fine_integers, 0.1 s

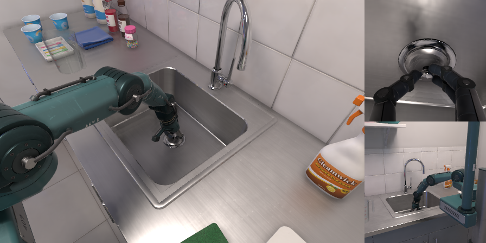R 620 156 768, 25 7 -97, -27 96 -1, 13, tips 0 -14 122, 10 12 123, -10 15 123. Camera 272 -313 1460, 44 53 -72, 78 -63 1
62002,15594,76797,-4004,28515,446,1278,0,-1369,12247,967,1179,12288,-967,1519,12349

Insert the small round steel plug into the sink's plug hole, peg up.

61980,15581,76690,-4001,28524,438,1672,0,-1618,12244,967,1432,12286,-967,1773,12349
